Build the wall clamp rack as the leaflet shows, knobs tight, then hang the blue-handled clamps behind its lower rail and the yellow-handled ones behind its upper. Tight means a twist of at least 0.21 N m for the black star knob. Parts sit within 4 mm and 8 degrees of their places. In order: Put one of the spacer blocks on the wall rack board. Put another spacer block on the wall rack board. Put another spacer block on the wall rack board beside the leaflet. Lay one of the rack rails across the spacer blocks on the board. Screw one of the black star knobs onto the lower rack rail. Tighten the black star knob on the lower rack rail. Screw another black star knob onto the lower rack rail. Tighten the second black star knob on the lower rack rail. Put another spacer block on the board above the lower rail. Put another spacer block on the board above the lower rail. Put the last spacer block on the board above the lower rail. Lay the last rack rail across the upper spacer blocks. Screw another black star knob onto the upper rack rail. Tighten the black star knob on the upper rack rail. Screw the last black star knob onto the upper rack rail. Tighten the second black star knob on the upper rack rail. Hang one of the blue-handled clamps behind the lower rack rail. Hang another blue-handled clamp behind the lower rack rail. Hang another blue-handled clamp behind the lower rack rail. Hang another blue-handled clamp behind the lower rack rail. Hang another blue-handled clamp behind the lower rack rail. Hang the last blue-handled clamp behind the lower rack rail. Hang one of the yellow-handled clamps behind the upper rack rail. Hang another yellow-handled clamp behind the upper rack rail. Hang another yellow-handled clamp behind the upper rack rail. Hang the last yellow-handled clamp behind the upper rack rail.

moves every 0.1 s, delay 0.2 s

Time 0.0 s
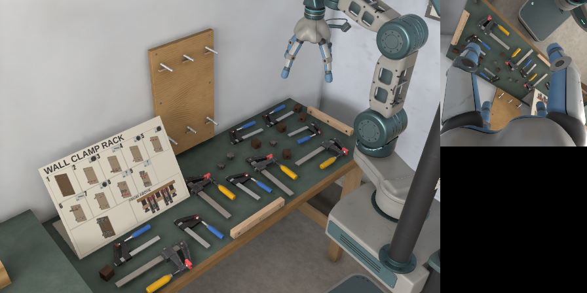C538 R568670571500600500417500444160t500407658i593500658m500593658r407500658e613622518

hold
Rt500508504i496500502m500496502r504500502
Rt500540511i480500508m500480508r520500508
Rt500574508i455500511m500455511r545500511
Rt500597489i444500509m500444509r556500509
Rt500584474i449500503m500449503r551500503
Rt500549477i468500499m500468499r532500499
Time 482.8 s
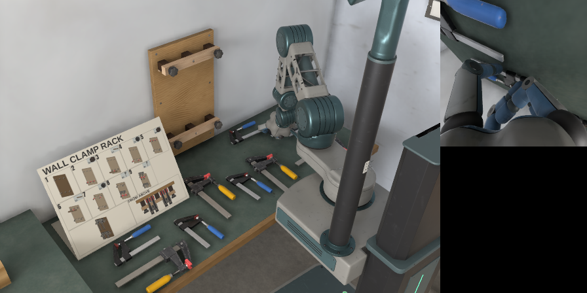C538 R558775630496574567400500495067t500457657i477500596m500543658r516500626e558655582

hold
R501501500
hold
R500501500
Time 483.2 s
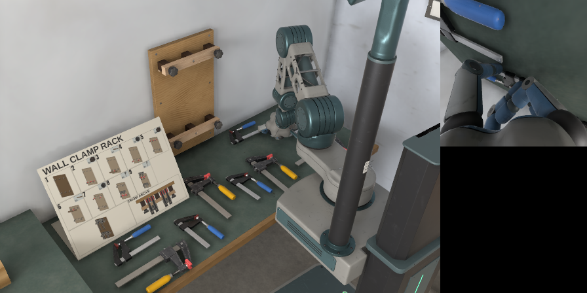C538 R558776630496574567400500495067t500457657i477500596m500543658r516500626e558655583

R500501500
R500501500
R500501500
R500501500
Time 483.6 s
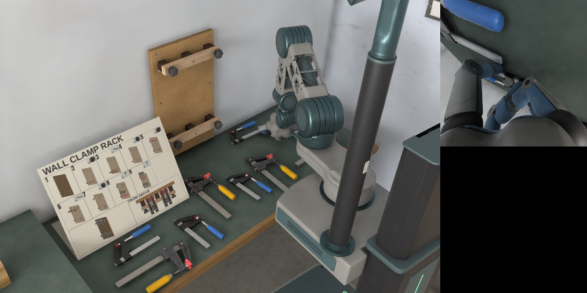C538 R558776630496574567400500495066t500457657i477500596m500543657r516500626e558656583

R500502500
R500500500m500501500
Rm500502500
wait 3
Rm500499500
hold
Rm500498501
hold
R500499500m500498501
Rm500498500
Rm500500499
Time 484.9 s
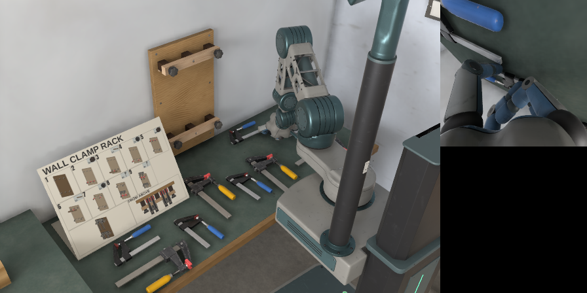C538 R558776630496574567400500494066t500457657i477500596m500542658r516500626e558656583

Rm500501499
Rt500506500m500493499
Rt500510502m500495502
Rt500510501m500495501
Rt500512500m500495501
Rt500514498m500495501
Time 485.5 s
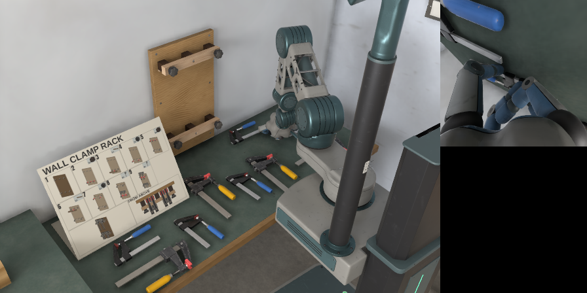C538 R558776630496574567400500494055t500464659i477500596m500538658r516500626e557656583

Rt500514498m500495501
R500501500t500516496m500494501
R500501500500500500500t500517494m500492500
Rt500511495
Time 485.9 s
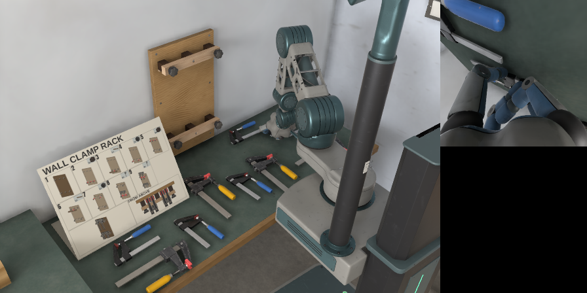C538 R558776630496574567400500494039t500479657i477500596m500537661r516500626e558656583

Rt500502497m500494499
Rt500489502m500494499
Rt500486504m500494499
Rt500487505m500494500
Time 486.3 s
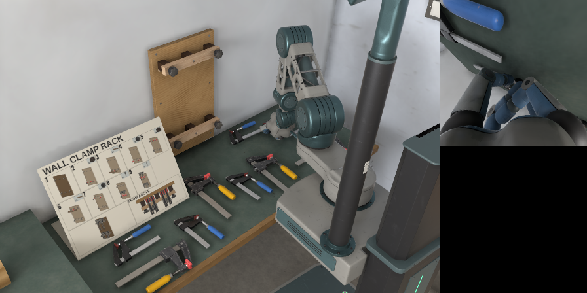C538 R558776630496574567400499494029t500487653i477500596m500535661r516500626e558656583

Rt500496502
Rt500500501m500495500
Rt500494500m500505501
Rm500507500
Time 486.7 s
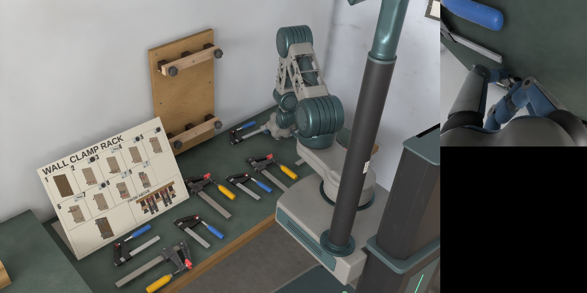C538 R558776630496574567400499494039t500474658i477500596m500532662r516500626e558656583

R501502501m500505499
Rm500505499
Rm500506499
Rm500509500
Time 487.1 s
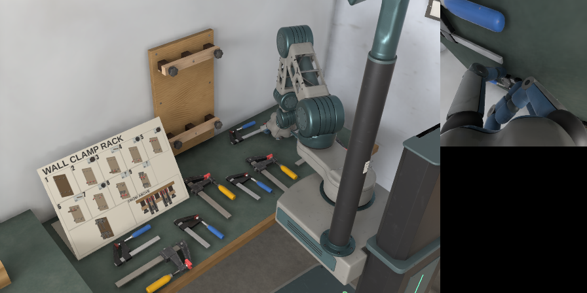C538 R558776630496574567400499495048t500467658i477500596m500535660r516500626e558656583

Rm500512502
hold
Rm500505502
Rm500500502
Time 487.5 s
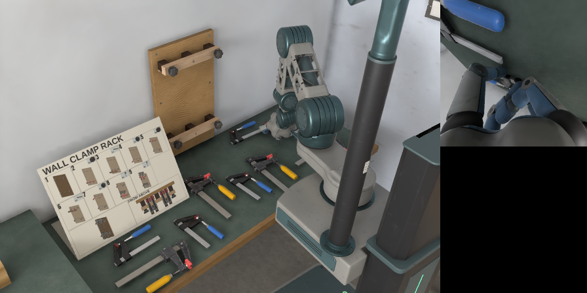C538 R558776630496574567400499495056t500467658i477500596m500542661r516500626e558656583

Rm500496502
Rm500495501
Rm500494501
R501501501m500494499
R501496501m500494498
R501490501499500499500m500499499
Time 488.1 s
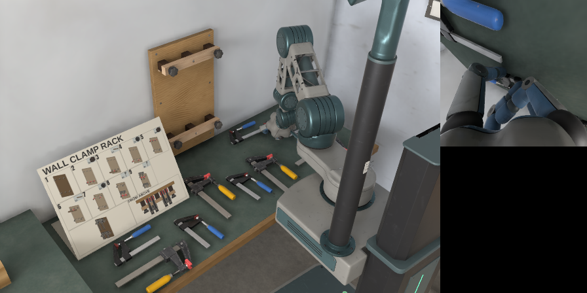C538 R558776630495574567400499494052t500467658i477500596m500538663r516500626e558655583

R500484501497500499500m500505499
R500483500493500499500m500505499
R500484502489500499500m500505499
R501487503486500499500m500505499
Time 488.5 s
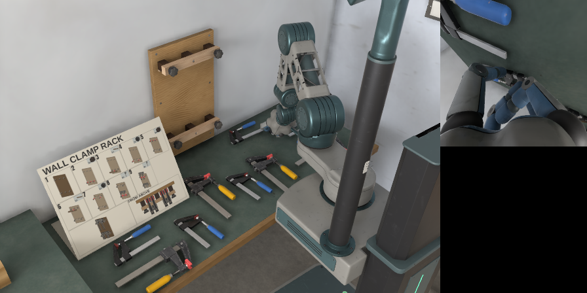C538 R558771630496576565400500494052t500467658i477500596m500538661r516500626e560648579

R500489503484499499500m500504499
R500490504484499499500m500502498
R501491505484499499500m500500498
R501492505484499498500m500498498
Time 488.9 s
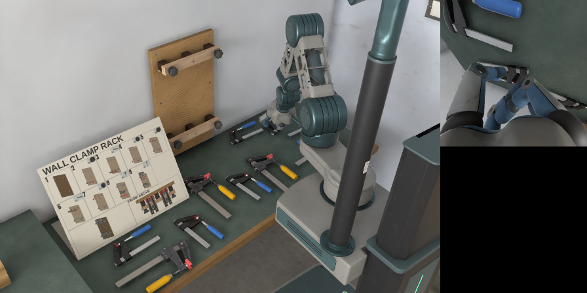C538 R558766631497588548400500494057t500467658i477500596m500543660r516500626e565641574

R501493506484500498500
R501495507484500499500
R502496507484499499500
R502497507485499499500
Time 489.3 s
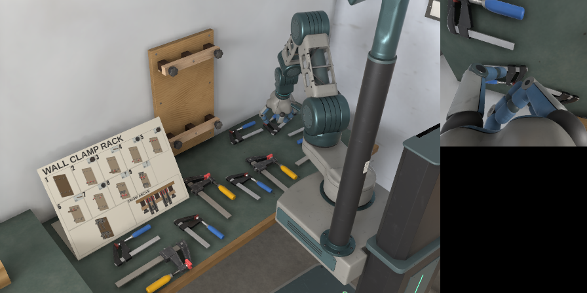C538 R558763632499596526400501493055t500467658i477500596m500541658r516500626e567641575

R502499506488500499500
R502500504492500499500
hold
R500500500499500500500
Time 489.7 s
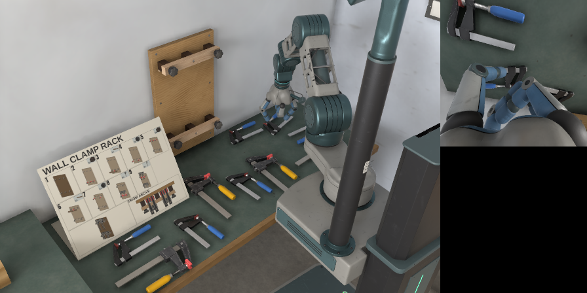C538 R560762635500600506400501492055t500467658i477500596m500541658r516500626e569646580

hold
R500500500
Rt500499500i500500503m500501500r502500498
Rt500488503i508500528m500510503r488500516
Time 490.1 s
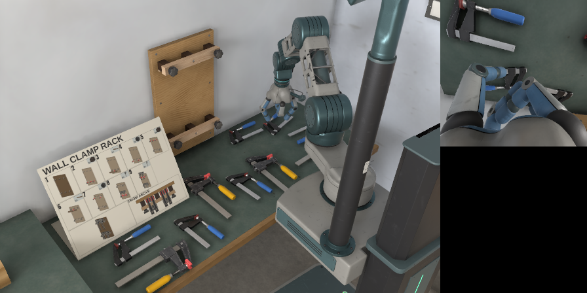C538 R560762635500600505400501492055t500467658i477500596m500541658r516500626e569647580

Rt500472505i564500566m500523504r432500539
Rt500451502i620500558m500541502r382500523
Rt500453497i636500535m500540499r388500498
Rt500468495i598500491m500528497r425500482
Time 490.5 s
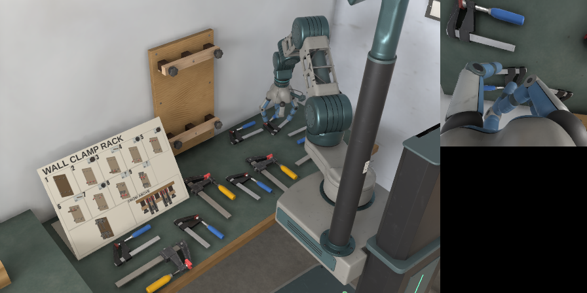C538 R560762635500600505400501492104t500439663i517500654m500562662r460500663e569647580

Rt500486496i545500480m500517496
Ri518500488r486500490
Ri513500490r487500490
R498500500t500508499m500493499
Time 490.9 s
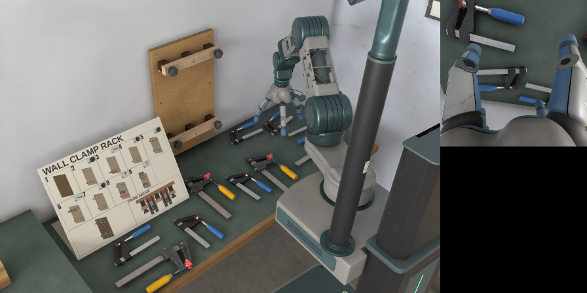C538 R560762635500600505400501492160t500407658i615500646m500591658r386500646e569647580

R493500497500501500500t500512500m500489500
R486501494500502500500m500489499
R479501490500503500500t500511499i501500499m500490499
R474501488500504500500t500511500m500489500
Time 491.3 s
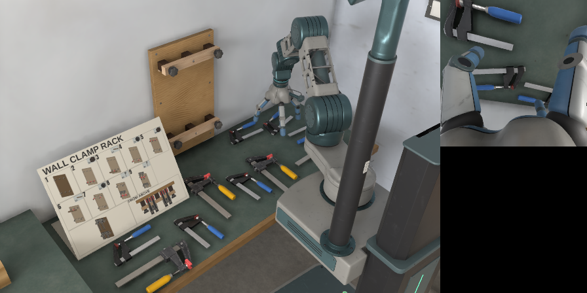C538 R557762633500600505400501494146t500418658i623500639m500583658r376500638e567647580

R472501487501504500500t500511500m500488500
R472501486501504500500t500512500m500488500
R471501487500504500500t500511500m500489500
R471502487500504500500t500501500m500498500
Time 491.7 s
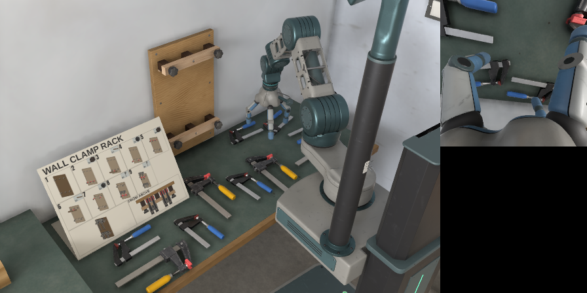C538 R543763628501600506400501501116t500434658i624500639m500568658r376500638e559646576

R472502487500505500500t500507500i499500501m500487500r502500502
R472502486500505500500t500504500i500500499m500495500r501500500
R472502487500504500500
R474502488501503500500i501500499r499500499
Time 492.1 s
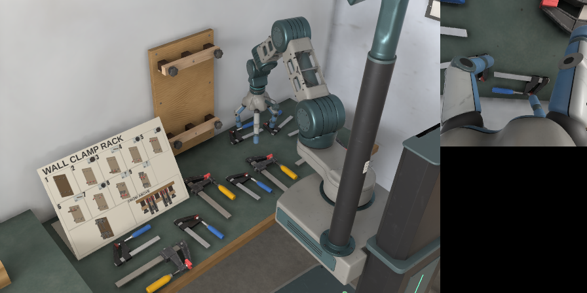C538 R533763623501600506400501507101t500440658i623500639m500559658r377500639e551646573

R479501490501503500500
R486500493
R493500498500501500500
R498500500
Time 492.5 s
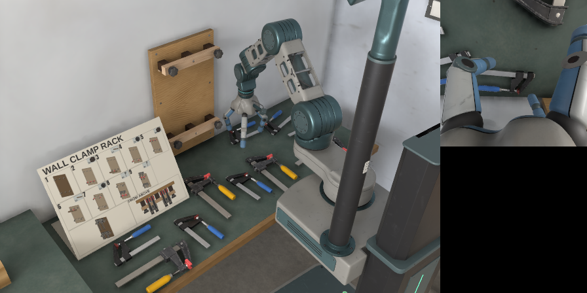C538 R523764618502600507401501511100t500440658i624500638m500560658r376500638e545646570

hold
hold
R499503500
R498507501
R496512502
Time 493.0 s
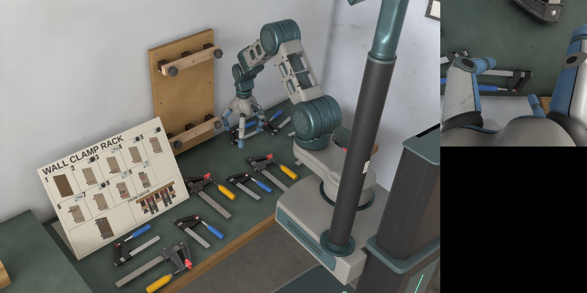C538 R523764619502600507401501512100t500440658i624500638m500560658r376500638e544647570

R496515502
R497516501
R499516500
R500513500
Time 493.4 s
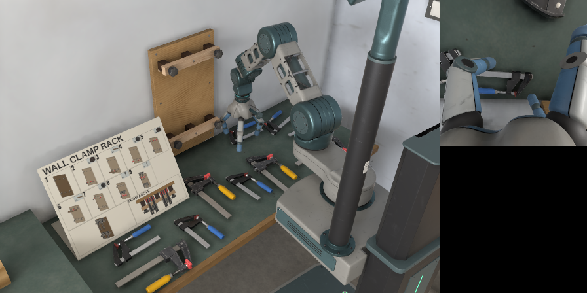C538 R521771619502600506401501512100t500440658i624500638m500560658r376500638e542651573

R501510500
R501505500
hold
R500500500
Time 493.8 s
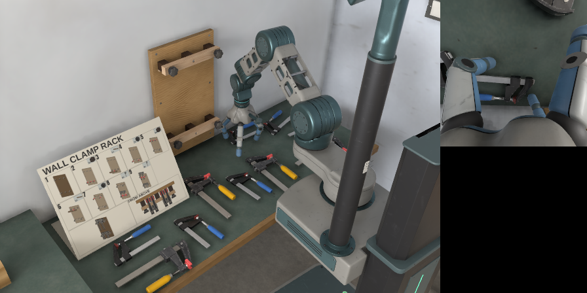C538 R522775619502600507401501512100t500440658i624500638m500560658r376500638e542654575

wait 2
R500501500
R500502500
R500502500
R500502500
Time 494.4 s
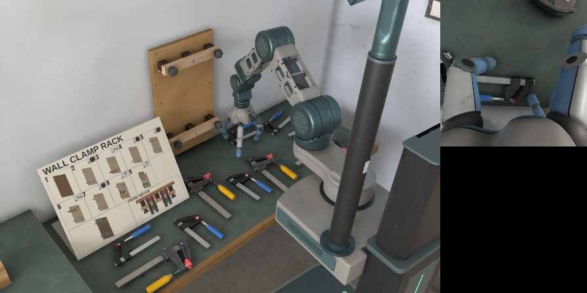C538 R522775619502600507401501512100t500440658i624500638m500560658r376500638e542654575

hold
R500502500
hold
R501501500
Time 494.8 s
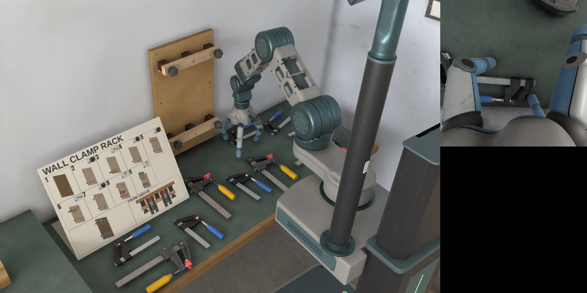C538 R522776619502600507401501512100t500440658i624500638m500560658r376500638e541655575

R500500500
hold
Rm500499500
hold
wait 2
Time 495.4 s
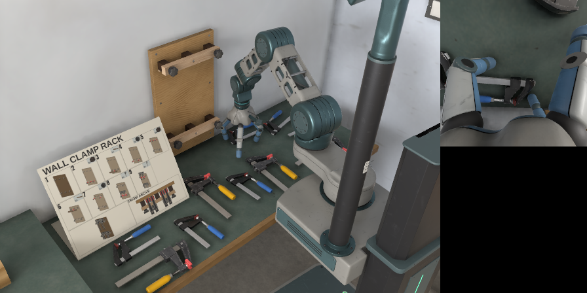C538 R521776619502600507401501512100t500440658i624500638m500560657r376500638e541655575

R501500500t500505500m500495500
hold
Rt500505500m500495500
Rt500505500m500495500
Rt500505500m500495500
Rt500505500m500495500
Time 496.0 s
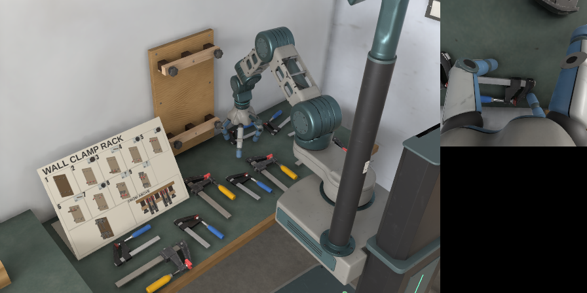C538 R522776619502600507401501512090t500446658i624500638m500555658r376500638e541654575

Rt500505500m500501500
Rt500505500m500501500
Rt500506500
R500500500t500506500
Rt500506500
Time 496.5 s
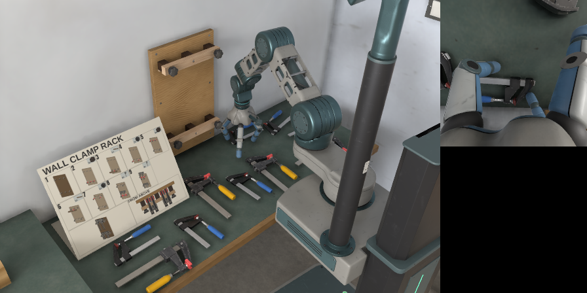C538 R522776619502600507401501512081t500454658i624500638m500554658r376500638e542654575

Rt500506500
Rt500506500
Rt500506500
Rt500506500
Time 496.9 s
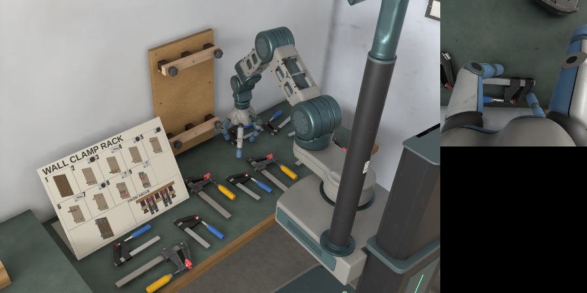C538 R522776619502600507401501512075t500461658i624500638m500554658r376500638e541654575

Rt500506500
Rt500506500
Rt500506500
Rt500506500
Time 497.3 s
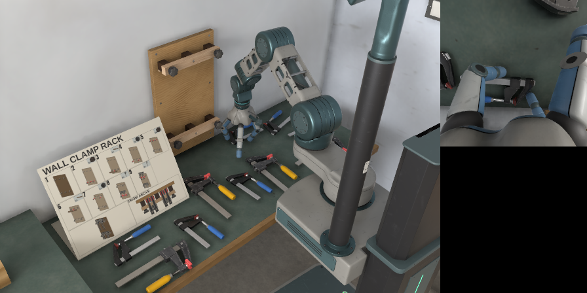C538 R522776619502600507401501512067t500468658i624500638m500554658r376500638e541654575

Rt500506500
Rt500506500
Rt500506500
Rt500506500
